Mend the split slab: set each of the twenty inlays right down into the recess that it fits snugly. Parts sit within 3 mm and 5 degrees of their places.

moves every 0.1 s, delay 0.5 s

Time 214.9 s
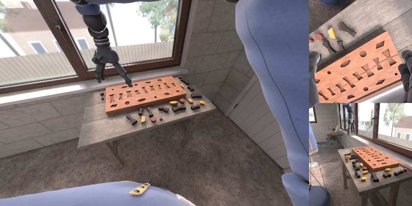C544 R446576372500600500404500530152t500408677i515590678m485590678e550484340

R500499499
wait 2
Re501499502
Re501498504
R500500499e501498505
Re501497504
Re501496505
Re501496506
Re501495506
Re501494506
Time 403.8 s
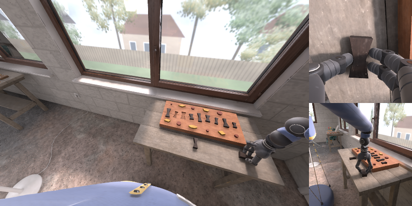C544 R661689312500600499550500587028t500475677i515525678m485525678e696555222

hold
R499497500i500489496
R498495500
R498494499m500488496
R499491499
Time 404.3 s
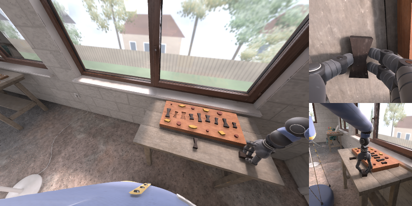C544 R661689312500600500550500587023t500477676i515523678m485523678e696555222

R500480499
R500469500
R499460501
R500458502500500501500e501489490
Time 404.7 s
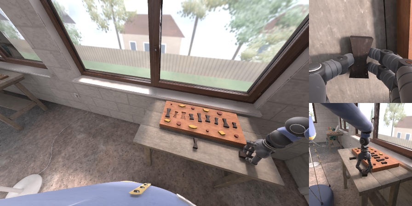C544 R660688312500600500550500587022t500478676i515522678m485523678e696555222

R502463508501498503500e501490491
R504472514503496508500e500495489
R508486520508494518500e499502477
R511496525513493528500
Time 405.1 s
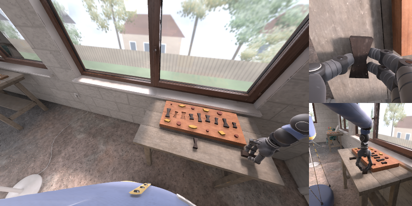C544 R661680312500600500550500587022t500478676i515522678m485523678e696553219

R513500526515493532500
R512501525515494532500
R510502523514494532500
R510503519512495531500
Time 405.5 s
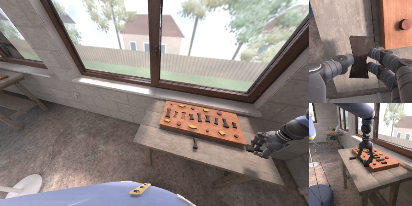C544 R662665315494600503547500588022t500478676i515522678m485523678e696550214

R510504517512496531500e499516534
R507504513511498528500e500517534
R504504507508499522500e498517527
R502505502506499518500
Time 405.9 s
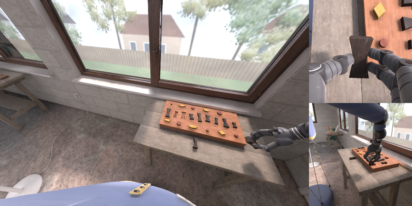C544 R666665329446582519536502593022t500478676i515522678m485523678e696554211

R501504502506500517500
R500505503505500517500
R500507501505500516500
R499508501505500515500
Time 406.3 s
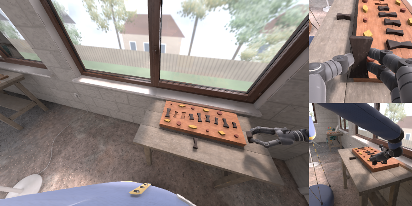C544 R669666335418552525530501595022t500478676i515522678m485523678e695559221

R499509499504500514500
R498509499503501512500
R498509499502501508500
R498506499
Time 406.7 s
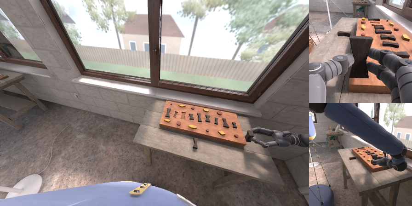C544 R670667337406523527528501596022t500478676i515522678m485523678e694571230

R498502500
hold
hold
hold
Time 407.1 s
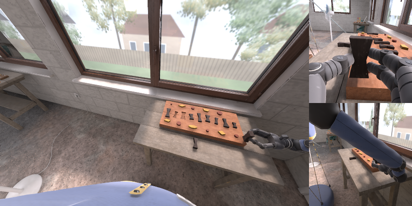C544 R670671337404504528528501596022t500478676i515522678m485523678e691583233

R499499499
R499501499
R499503500
R499504500
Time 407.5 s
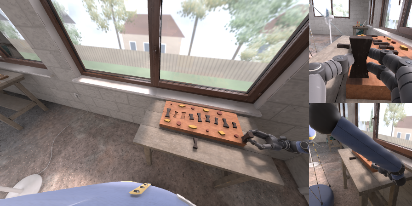C544 R670673337404502528528501596022t500478676i515522678m485523678e691585233

R499504499
R499503499
R499502499
R499498499
hold
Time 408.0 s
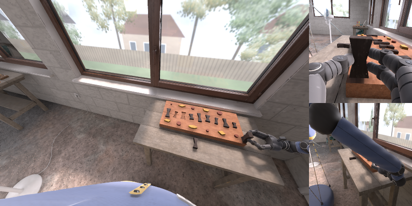C544 R670674338404502528528501596022t500478676i515522678m485523678e691586235

hold
hold
hold
hold
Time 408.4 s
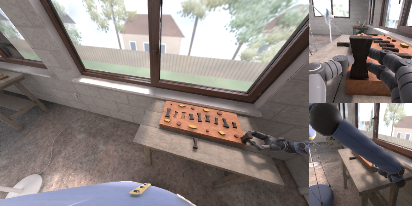C544 R670676338404502528528501596022t500478676i515522678m485523678e690586235

Rt500513495i500490497
Rt500506498i500495499m500494498
Rt500499500i500501500m500501500
Rt500498500i500502500m500502500
Rt500498500i500503500m500503500
Rt500497500i500503500m500504500
Rt500491500i500508500m500508500
Rt500485500i500513500m500513500
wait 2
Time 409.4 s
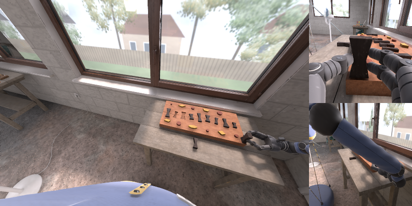C544 R670676337404502528528501596026t500475676i515524678m485525678e690586235

Ri500503500
hold
hold
R498498500500500498500
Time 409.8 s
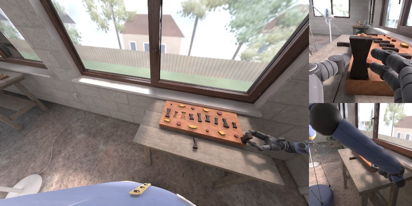C544 R670676337404502528528501596048t500464677i515534678m485535678e690586235

R498498500500499495500
R497496499499498491500
R497495500499498488500
R497495500499498486500
R497496500498498485500
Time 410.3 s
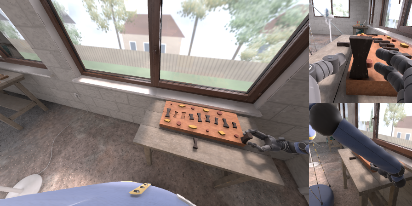C544 R670676337404503528528501596056t500460677i515538678m485539678e690586235

R497495500498497485500e502475511
R496495500498496482500e502475510
R495494501497496478500e501475502
R495493500497495476500e501479499
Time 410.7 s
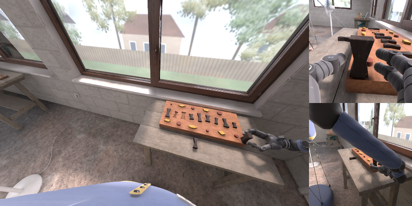C544 R669675337404514526526499597057t500460677i515538678m485539678e692578235

R494493499496494474500e501483497
R492494500496494470500e501481495
R492494501496494466500e502479498
R491493502495493464500e501478508
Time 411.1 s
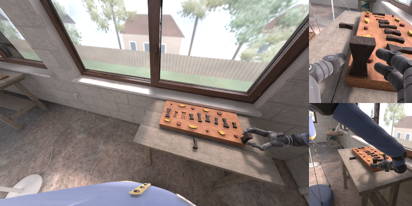C544 R669675338411541521521495598057t500460677i515539678m485539678e694563233

R490495502495493463500
R490494502495494464500
R491494501496494468500
R492496501497495475500e495490531
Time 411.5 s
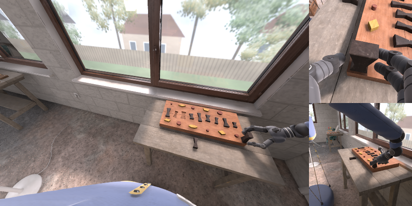C544 R667674338434574513512493599057t500460677i515539678m485539678e695555229

R495498500498497485500e496492523
R496498500499499493500e497498514
R498499499499500497500
hold
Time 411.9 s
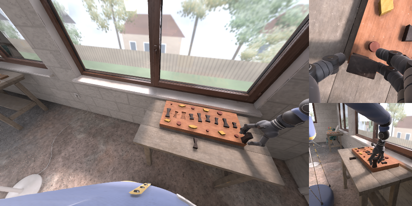C544 R665673338474597504501496600057t500460677i515539678m485539678e695549233

R498498500
hold
hold
hold
